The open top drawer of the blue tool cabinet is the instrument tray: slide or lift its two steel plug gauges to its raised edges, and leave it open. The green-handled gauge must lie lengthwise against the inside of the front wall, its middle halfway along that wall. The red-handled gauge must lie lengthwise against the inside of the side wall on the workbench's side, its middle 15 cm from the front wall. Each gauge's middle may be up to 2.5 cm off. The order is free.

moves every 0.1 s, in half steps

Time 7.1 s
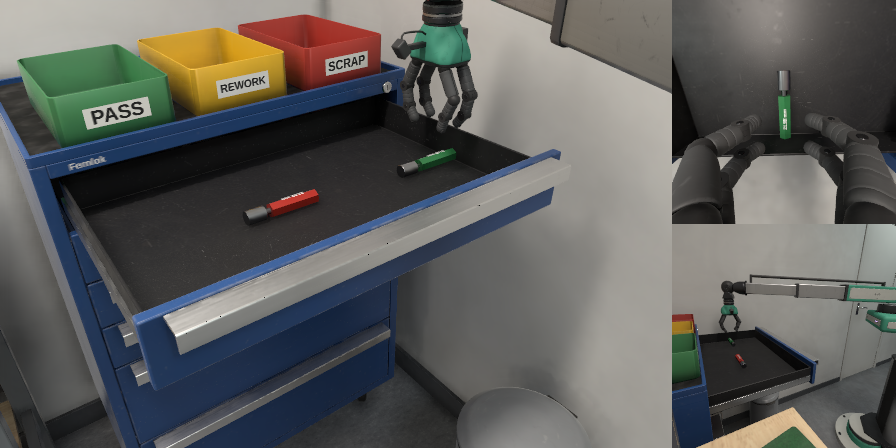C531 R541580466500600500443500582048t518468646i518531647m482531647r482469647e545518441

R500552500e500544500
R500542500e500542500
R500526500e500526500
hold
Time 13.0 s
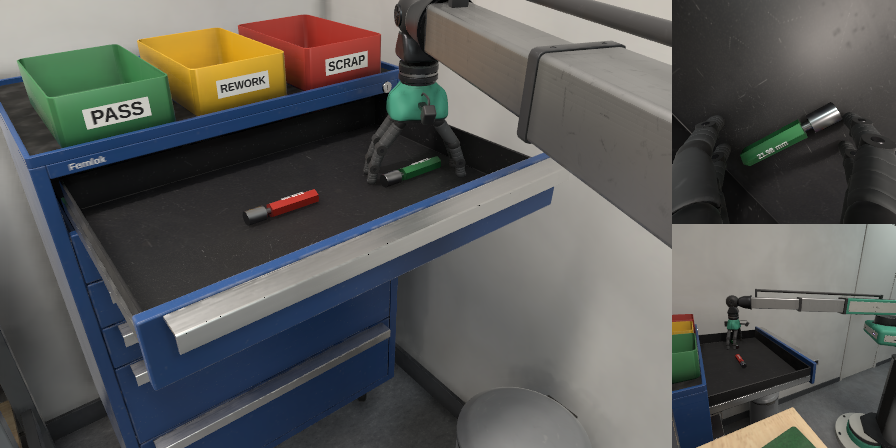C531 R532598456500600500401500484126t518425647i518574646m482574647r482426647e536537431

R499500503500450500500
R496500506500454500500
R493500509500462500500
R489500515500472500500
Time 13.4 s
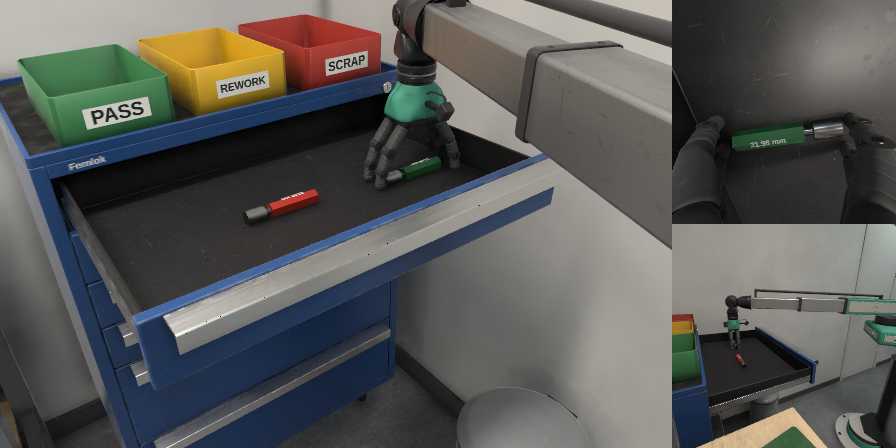C531 R531598457500600500413500451126t518426647i518574646m482574647r482426647e536537432

R490500517500484500500
R492500512500492500500
R496500506500496500500
hold
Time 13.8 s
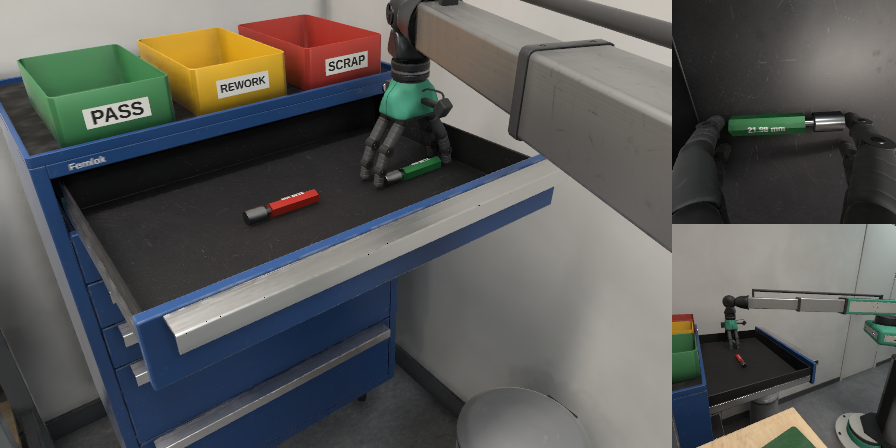C531 R529598460500600500417500444126t518426647i518574646m482574647r482426647e534537435

hold
R500500500
hold
Rt500499498i500496500
Rt500510503i500484505
Rt500511504i500483505
Rt500513504i500483504
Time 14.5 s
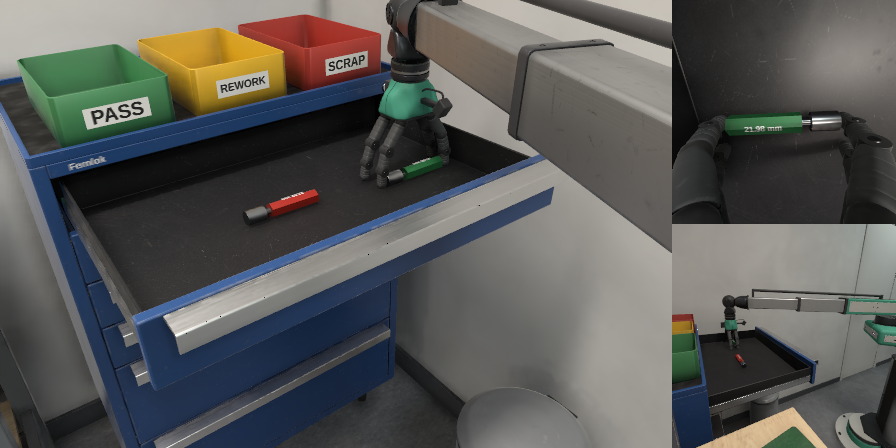C531 R529598460500600500417500444118t518431648i518565649m482574647r482426647e534537435

Rt500510502i500483503
Rt500510502i500483503
Rt500512503
Rt500516503
Rt500519504
Rt500521504
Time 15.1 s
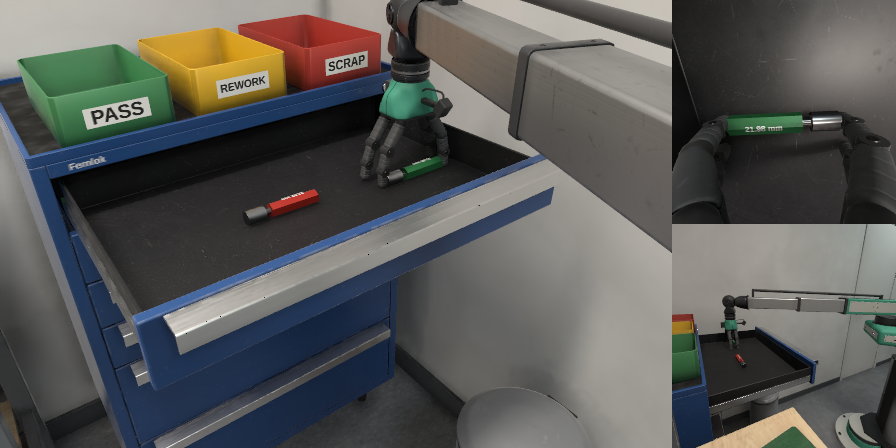C531 R529598460500600500417500444116t518434649i518566649m482574647r482426647e534537435

hold
hold
R493502481
R486502458
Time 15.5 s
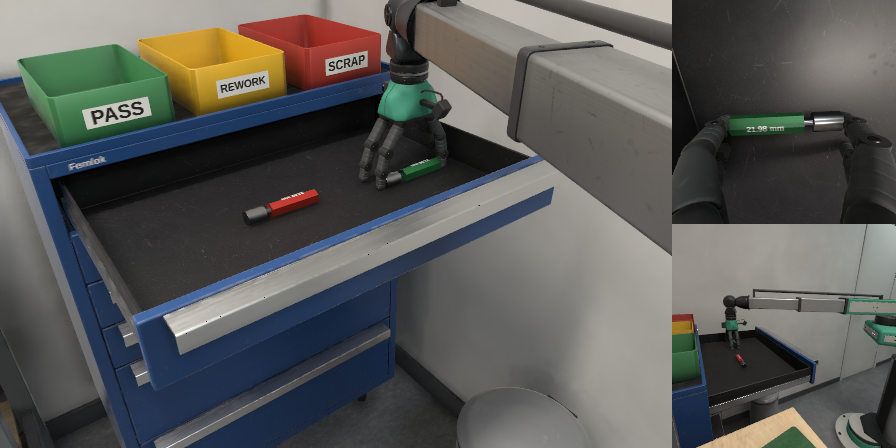C531 R528598457500600500417500444116t518436650i518567648m482574647r482426647e533537434

R480500437
R476500423
R473500414
R473500414
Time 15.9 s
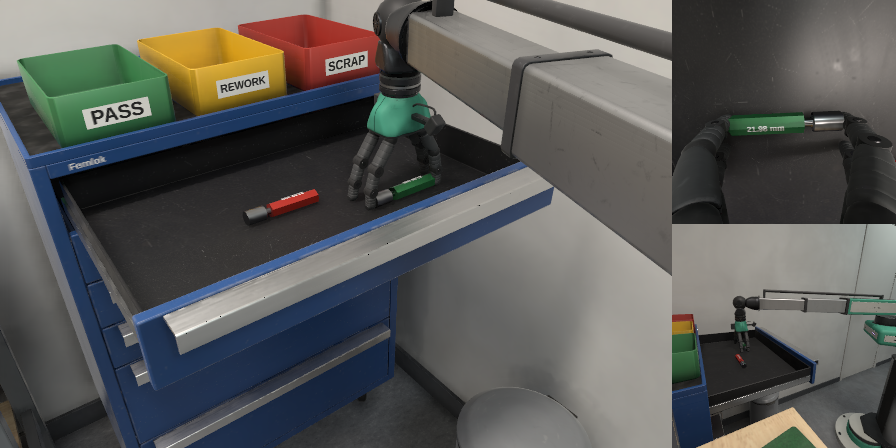C531 R523598441500600500417500444115t518436650i518567648m482574647r482426647e529537418

R475500415
R473500416
R473500414
R475500415
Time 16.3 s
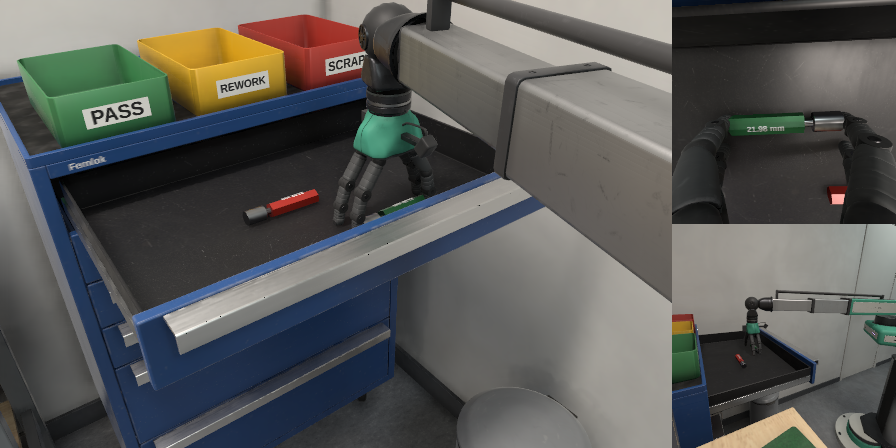C531 R518598423500600500417500444115t518436650i518567648m482574647r482426647e525537400

R473500414
R473500416
R477500425
R480500439
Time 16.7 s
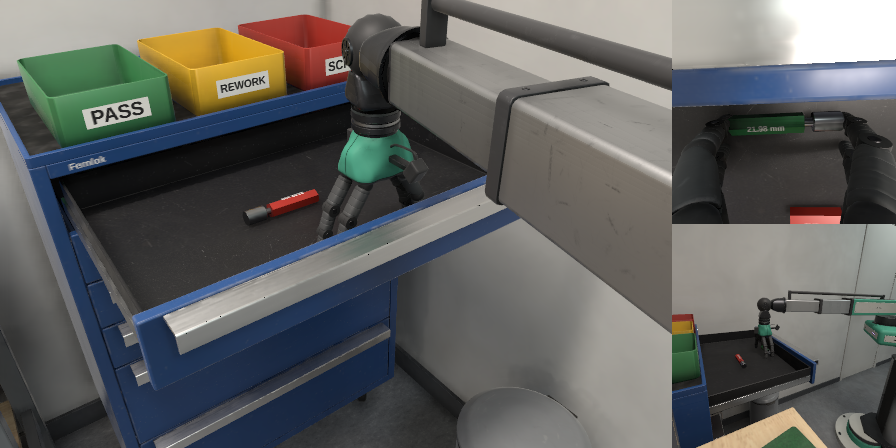C531 R512598406500600500417500444115t518436650i518568648m482574647r482426647e521537383

R486500454
R491500467
R496500480
R502500488
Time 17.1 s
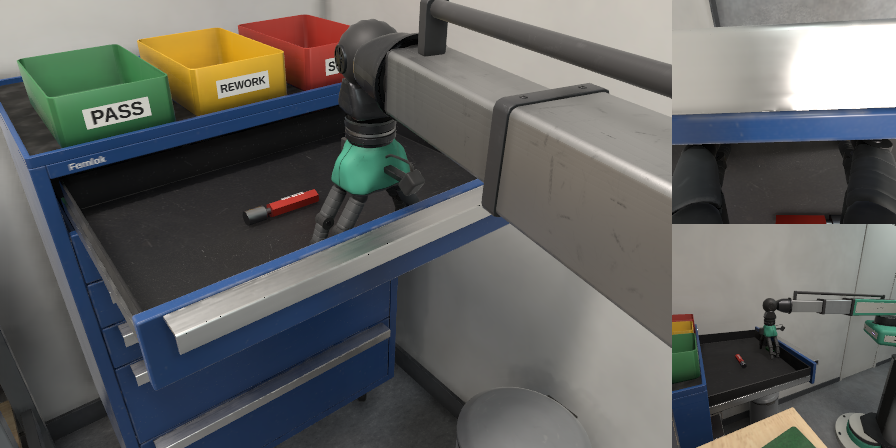C531 R511598400500600500417500444115t518436650i518568648m482574647r482426647e519537376

R505500491
R505500491
hold
hold
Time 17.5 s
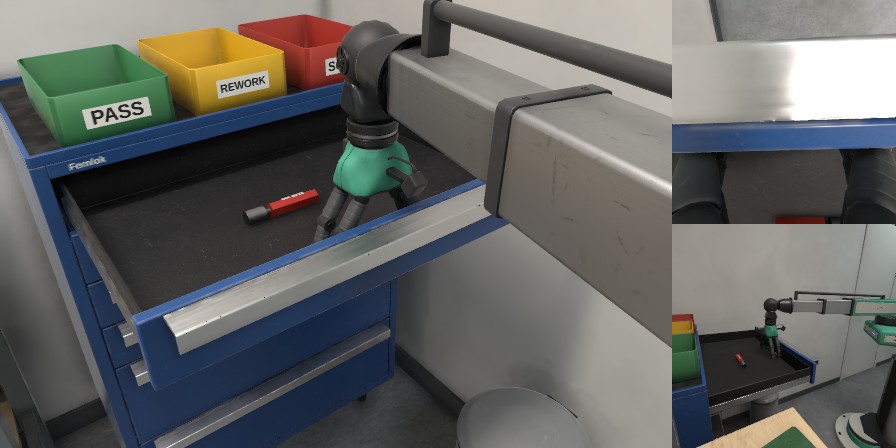C531 R512598399500600500417500444116t518436650i518568648m482574647r482426647e520537375

Rt500497500i500504500
Rt500491498i500505499
Ri500505499
R502500499500500500500t500493498i500507498
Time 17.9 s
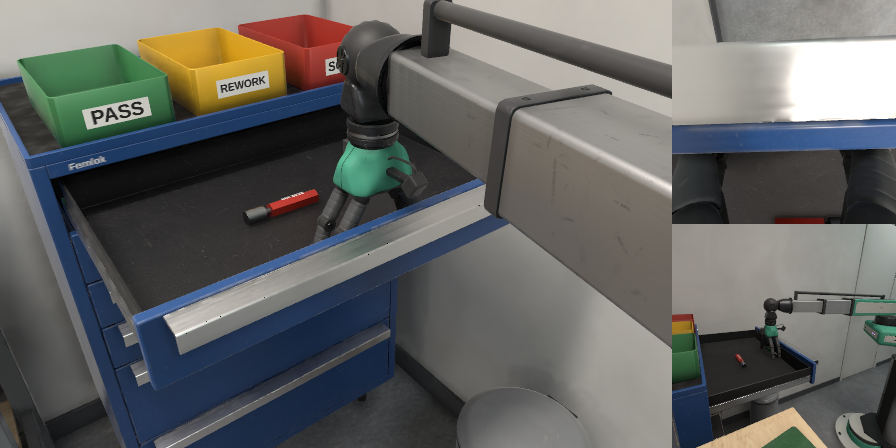C531 R511598399500600500418500443126t518429648i518573647m482574647r482426647e520537375

Rt500495498
Ri500505498
R502500499501500502500i500501499
Rt501500500
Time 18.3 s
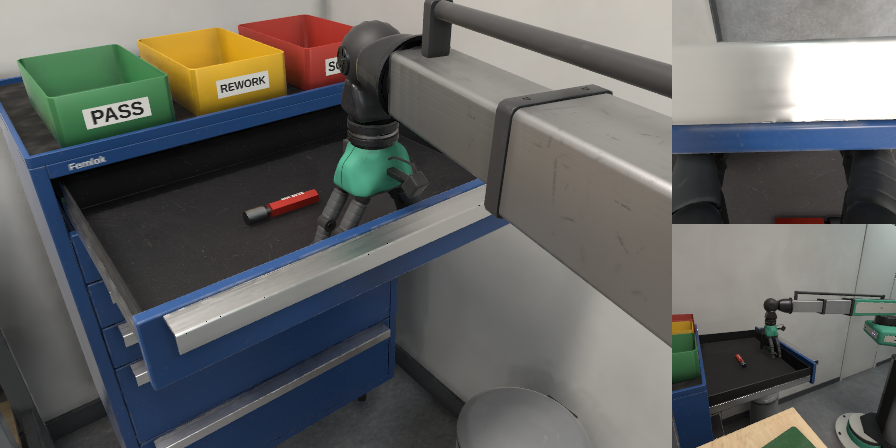C531 R512598399500600500418500443126t518425647i518578645m482574647r482426647e520537375

Rt501503501
Rt501506502
Rt501507503i500500501
Rt500508503i500497502
Rt500507503i500496503
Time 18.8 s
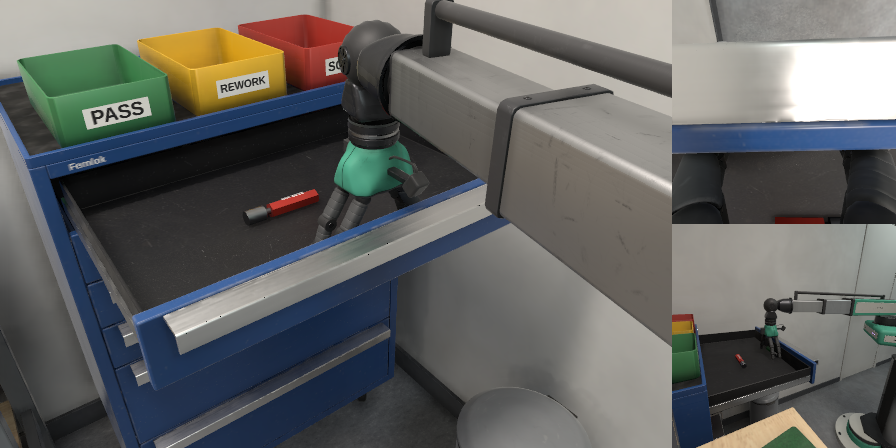C531 R512598399500600500418500443126t518432650i518577646m482574647r482426647e520537375

R498500501t499503501
R497500503t499499500i500498501
Rt499494497i500504497
Rt499490495i500506496
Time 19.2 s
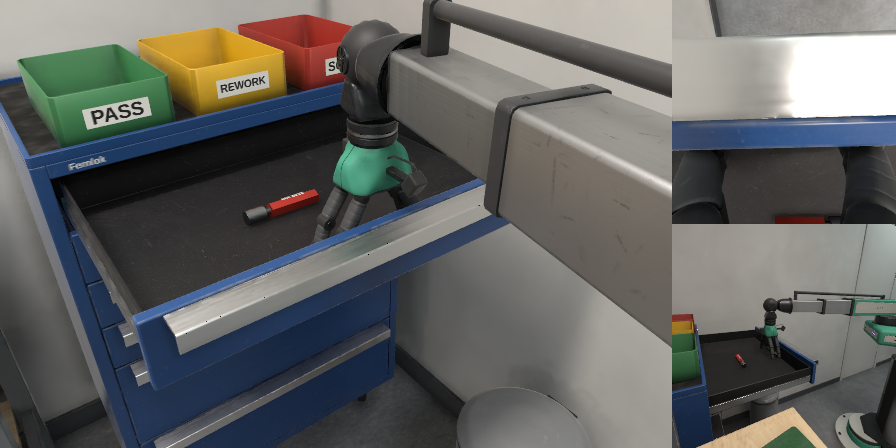C531 R511598399500600500418500443126t517430649i518576647m482574647r482426647e520537376

Rt499488494
Rt500494497i500502499
Rt501498499i500499500
hold
R500494500t501500500i500499500e500494500
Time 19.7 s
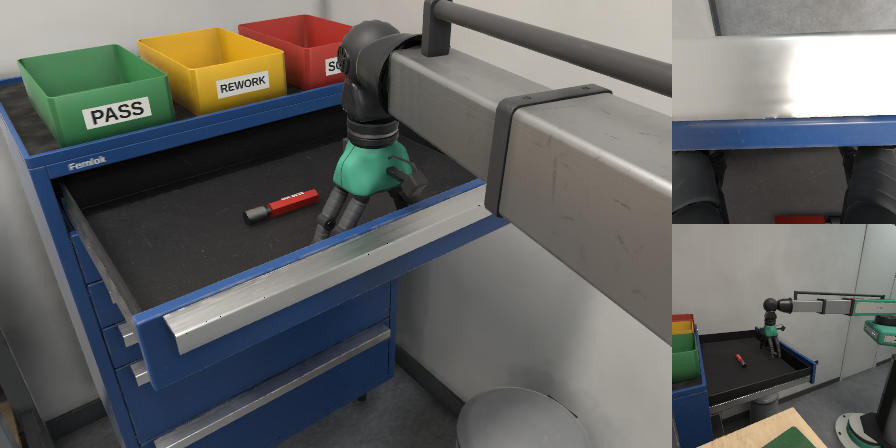C531 R511598399500600500418500443126t518422645i518579645m482574647r482426647e520537375

R500478500e500478500
R500462500e500464500
R500454500t500499500e500456500
R500456500e500456500
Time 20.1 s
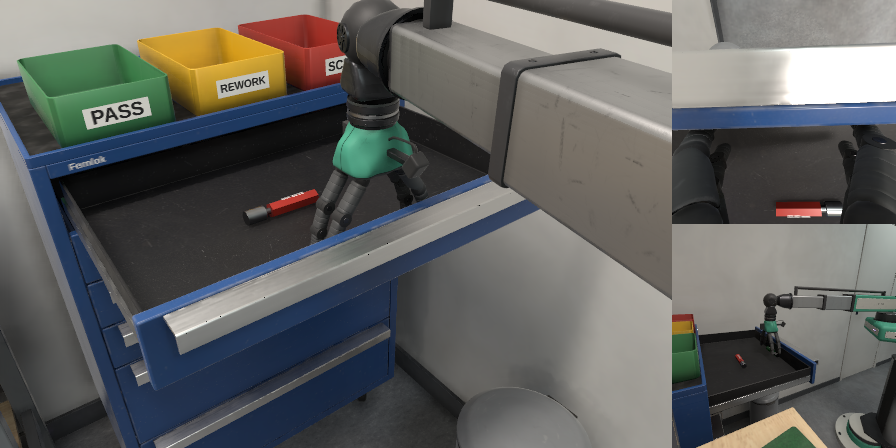C531 R511591399500600500418500443126t518421644i518579644m482574647r482426647e520530376

R500466500e500466500
R500484500e500484500
hold
hold
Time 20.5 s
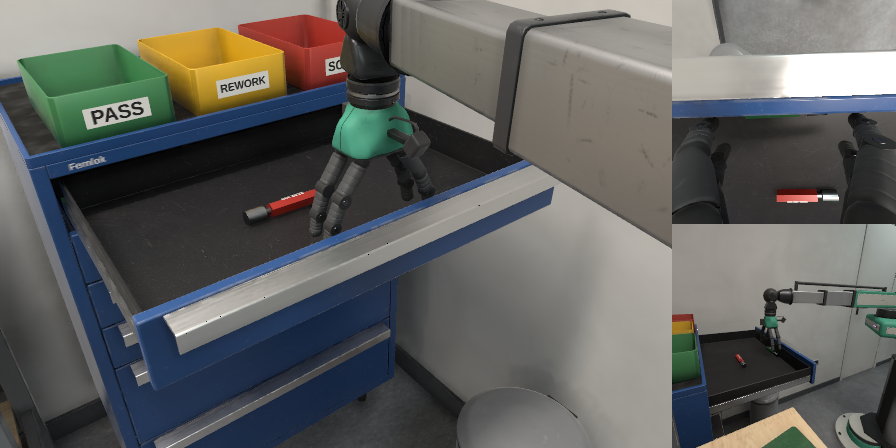C531 R511587399500600500418500443126t518420644i518579644m482574647r482426647e520525376

R482500516t500506502i500495502
R466500533
R447500551
R436500562
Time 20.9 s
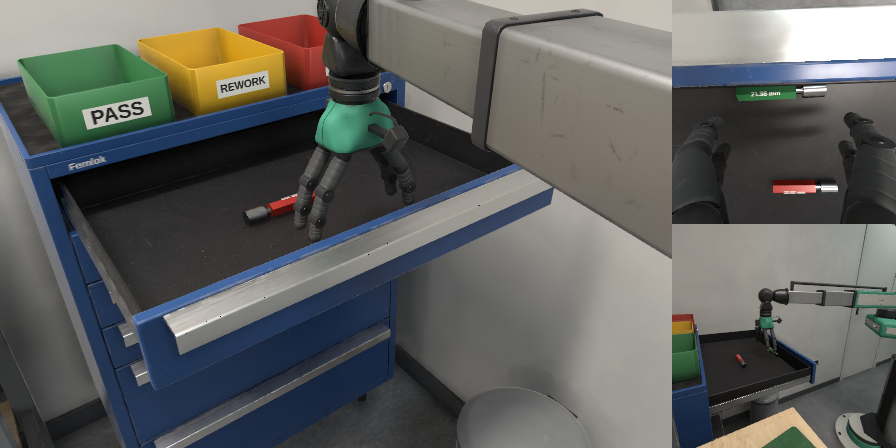C531 R505587406500600500418500443126t518426646i518575646m482574647r482426647e514525382

R429500566500502500500
R429500566
R431500566
R432500563
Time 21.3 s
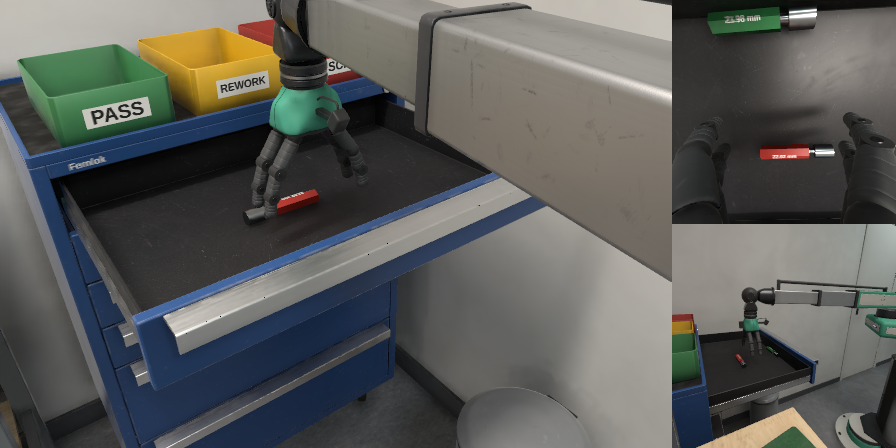C531 R489587421500600500417500444126t518426646i518574646m482574647r482426647e499525397

R438500557
R450500548
R465500535
R475500523
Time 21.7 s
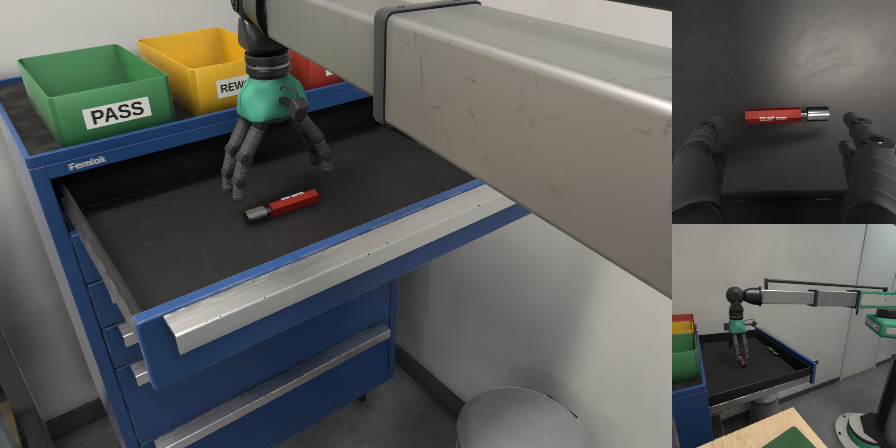C531 R478587431500600500417500444126t518426646i518574646m482574647r482426647e488525408

R487500510
hold
hold
hold
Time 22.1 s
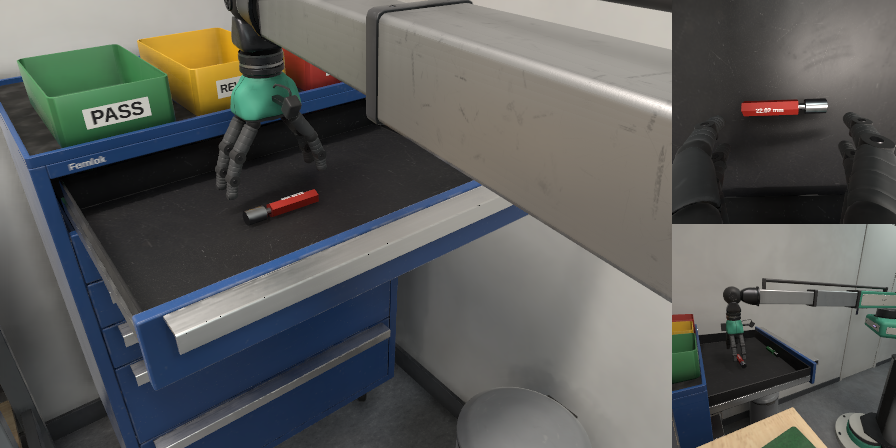C531 R476587432500600500417500444126t518426646i518574646m482574647r482426647e487525409

R500510500e500510500
R500526500e500526500
R500542500e500538500
R500546500e500544500
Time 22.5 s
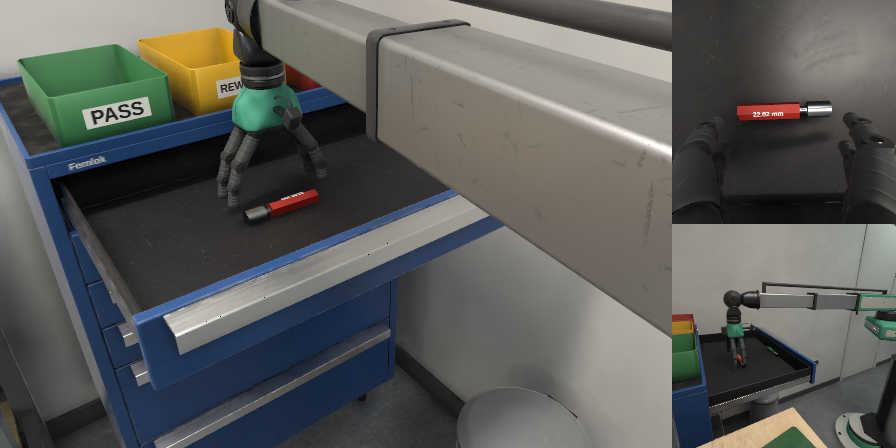C531 R476592432500600500417500444126t518426646i518574646m482574647r482426647e487530409

R500540500e500540500
R500524500e500524500
hold
hold
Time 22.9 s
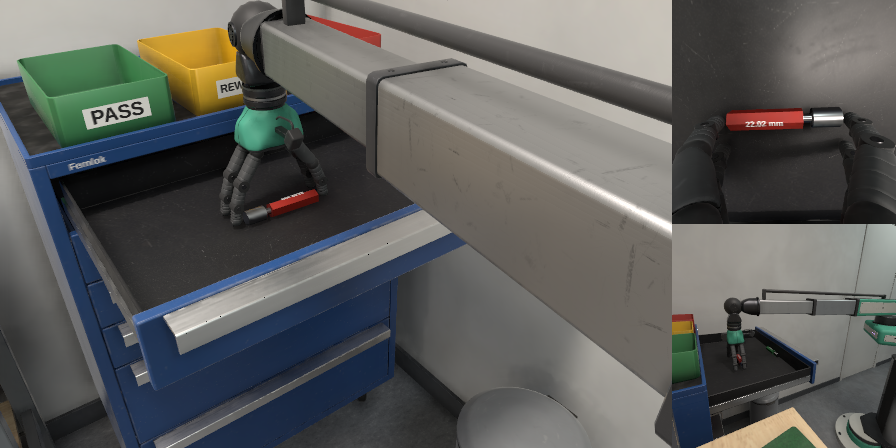C531 R476598432500600500417500444126t518426646i518574646m482574647r482426647e487536409

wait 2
Rt500503500i500498500
Ri500493502
Rt500513504i500485504
Rt500515504i500484504
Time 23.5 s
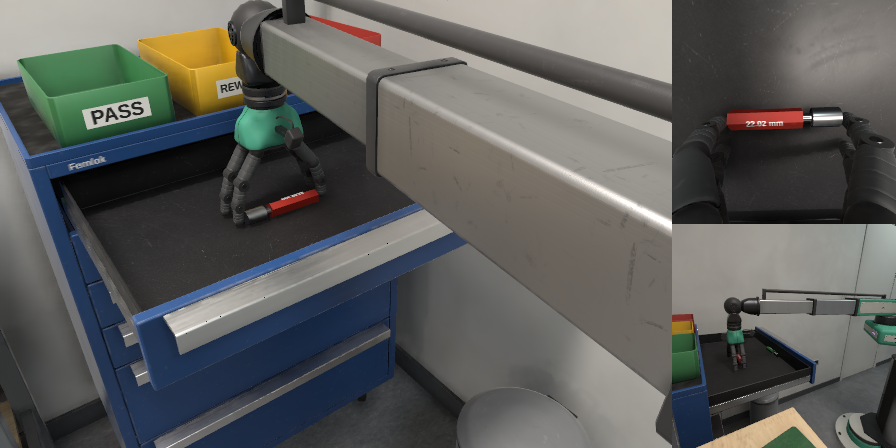C531 R476598432500600500417500444121t518431647i518568648m482574647r482426647e487536409

Rt500514503i500485503
Rt500514503i500483503
Rt501517503
Rt501521504
Rt501524504
Rt500526504
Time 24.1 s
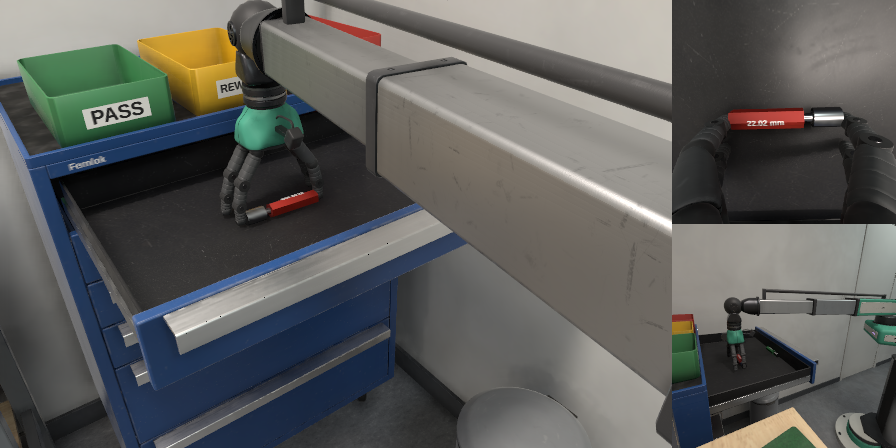C531 R476597432500600500417500444115t519437650i518568648m482574647r482426647e487536409

Rt500526504i500481504
hold
R497502497499502503500
R488502485499512503500
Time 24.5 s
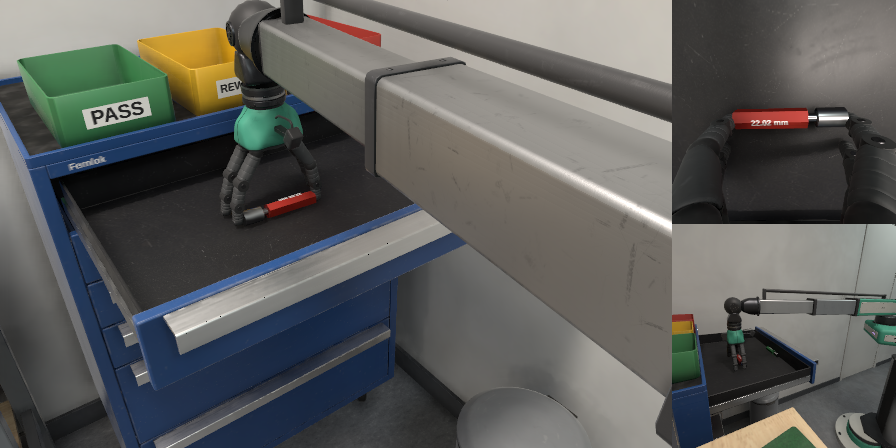C531 R476597432501600500417501444115t519441651i518572647m482574647r482426647e486536409

R476502471499522503500
R466502457499534503500
R464502452499542503500
R461500451499548503500
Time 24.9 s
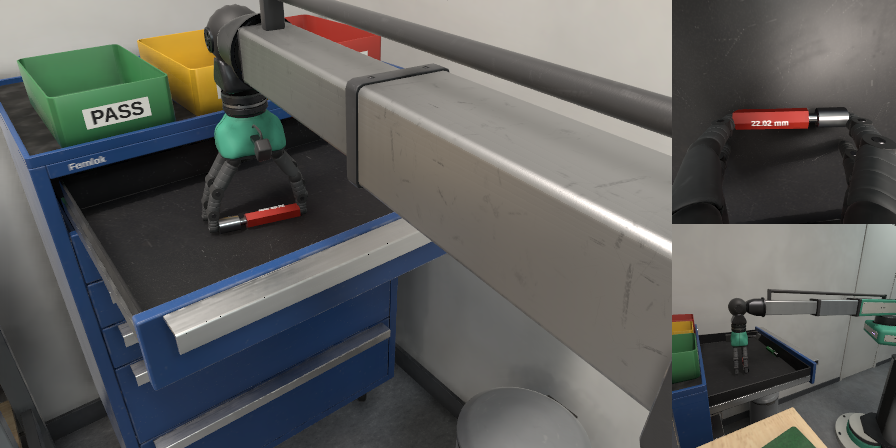C531 R470598424501600500406501465115t519441651i518572646m482574647r482426647e480536401

R462500453500550504500
R465500454501550504500
R466502453501550502500
R467502455499550503500
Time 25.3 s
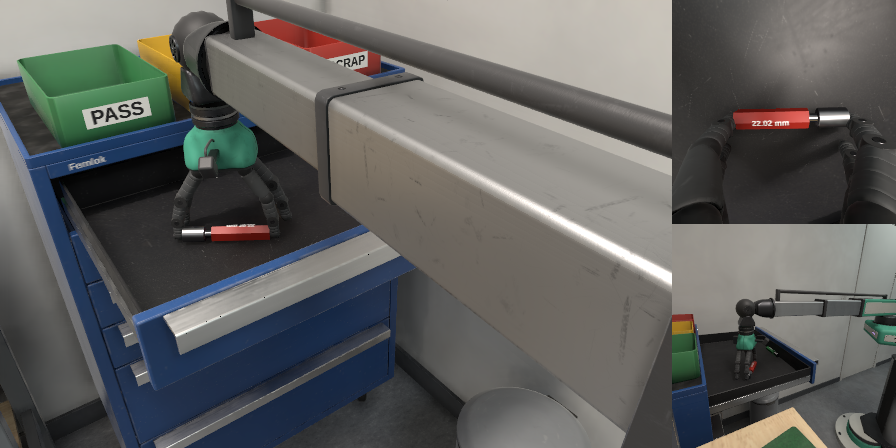C531 R462597414501600500400501502115t519442652i518573646m482574647r482426647e474536392

R466500453500550504500
R466500453501550504500
R466500453501550504500
R464502452501548502500
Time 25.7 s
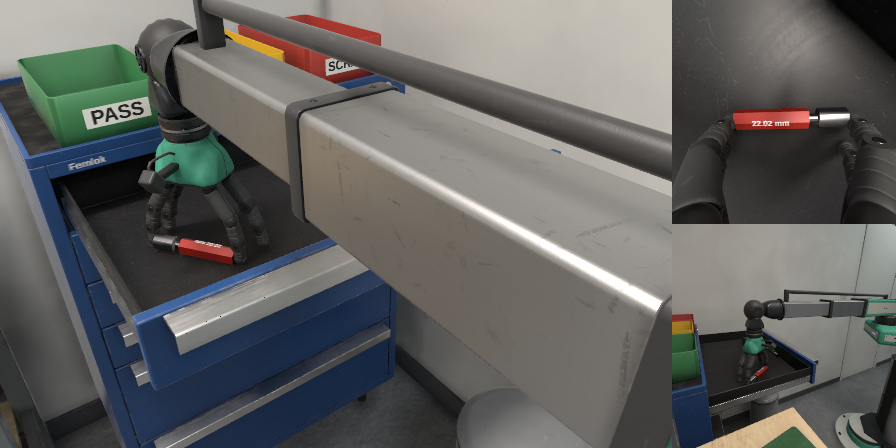C531 R455597403501600500407501538115t519442652i518573646m482574647r482426647e468536382

R464502452501548502500
R461500451501550504500
R461500449501548504500
R463500450501542502500
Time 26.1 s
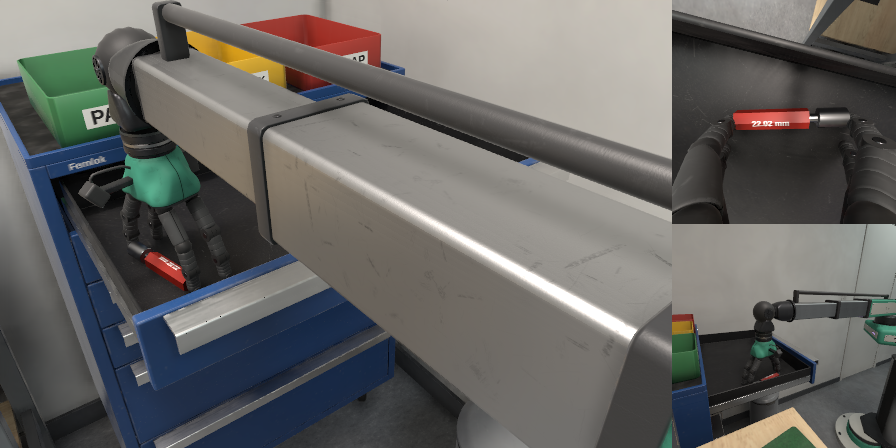C531 R447597393501600499427501568115t519442652i518573646m482574647r482426647e461536372

R468502457501534502500
R474502467503526501500
R480500476503516501500
R484500487501508502500
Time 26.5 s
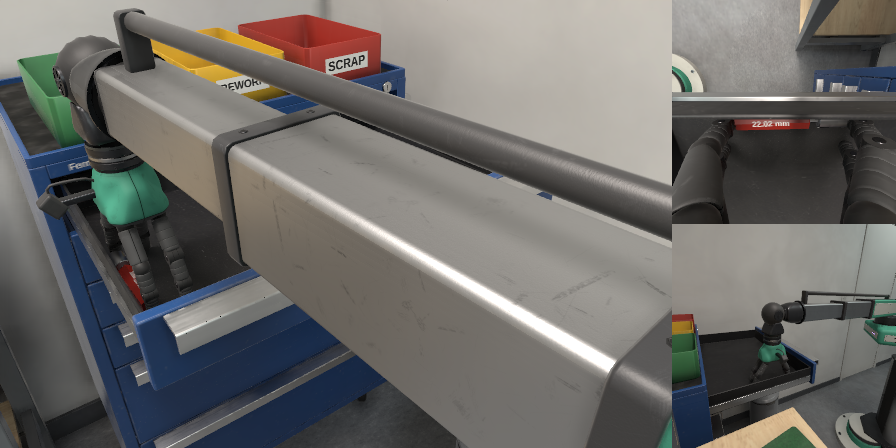C531 R441597385501600499441501581115t519442652i518573646m482574647r482426647e456536366

R489500494
R491502495
R491500495
R491500495503500501500
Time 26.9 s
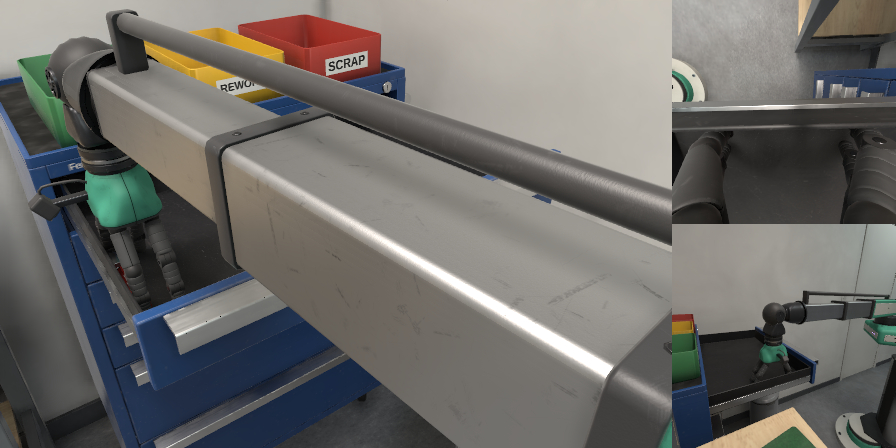C531 R440597384501600499443501582115t519442652i518573646m482574647r482426647e455536365

hold
hold
Rt500499501i500506498
Rt500491498i500510495
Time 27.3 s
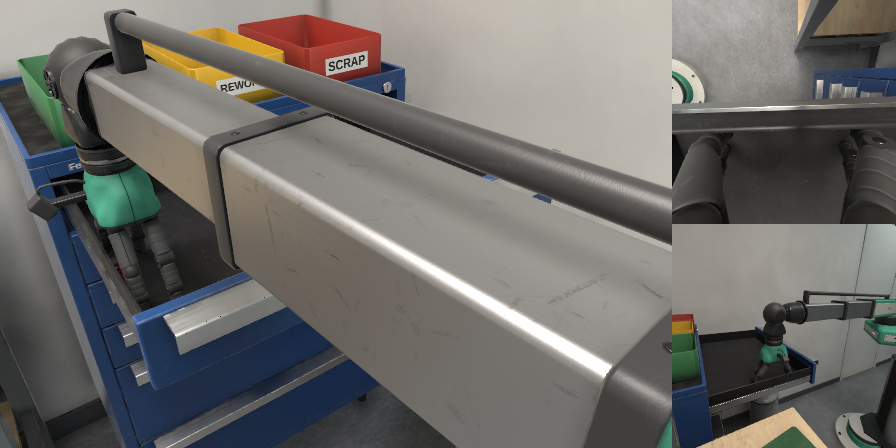C531 R440597384501600499443501582116t518441652i518574646m482574647r482426647e455536364

Rt500491498i500514493
Rt500490497i500510495
Rt500495498i500505498
Rt500498499i500496502
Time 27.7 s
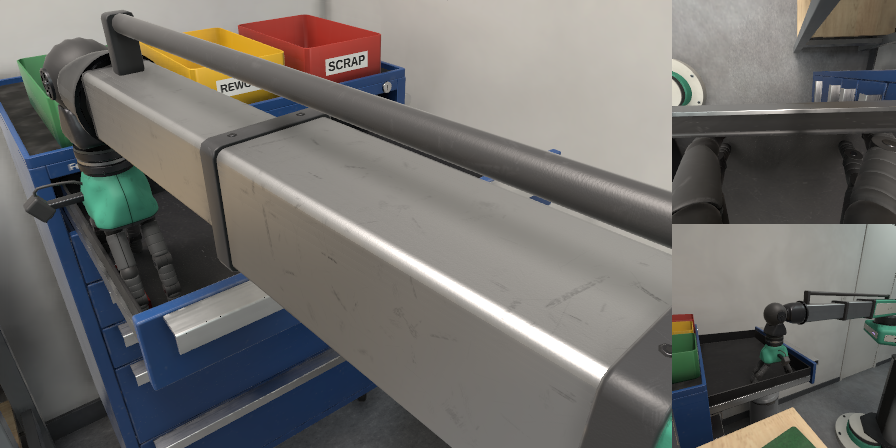C531 R439598383500600500443500582126t518431649i518586640m482574647r482426647e455536364

Rt500503501i500490505
Rt501508503i500490505
Rt501512504
Rt501512504
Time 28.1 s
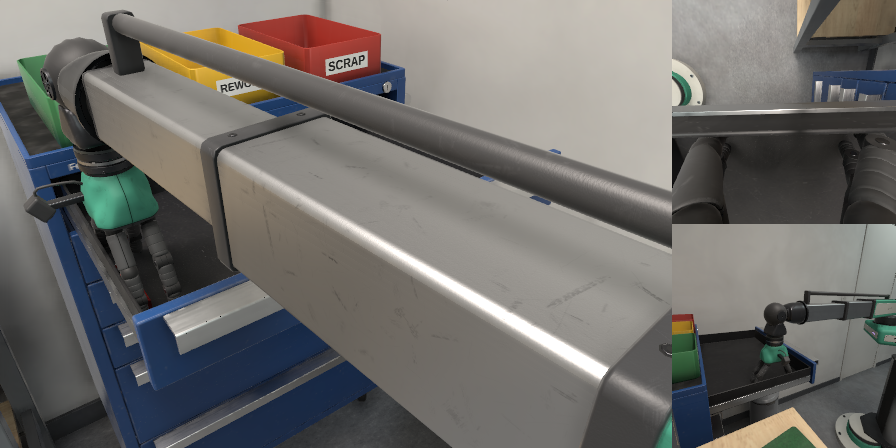C531 R439597383500600500442500582123t519438652i518577645m482574647r482426647e455536364

Rt500508502
hold
hold
R498494501e500494500
R498482501e500482500
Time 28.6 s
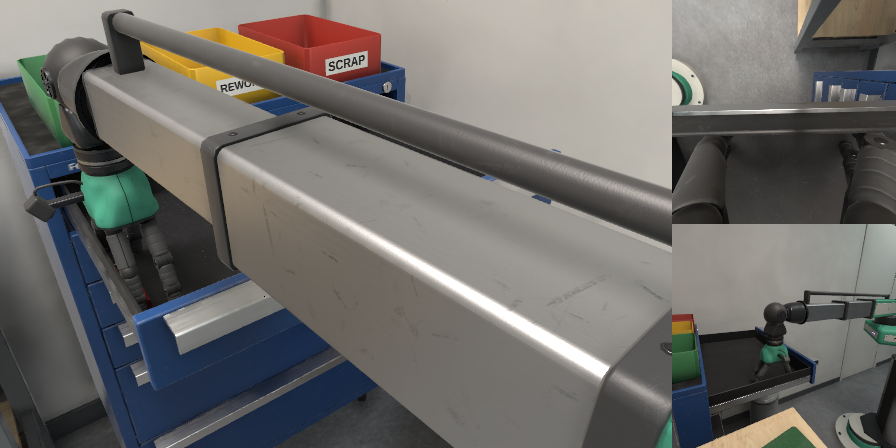C531 R439597383500600500442500582119t519442653i518577645m482574647r482426647e455536364

R498468501t499487496e500468500
R500454500t499478492e500460500
R500444500t499474489e502456499
R500442500t500482491e502456499
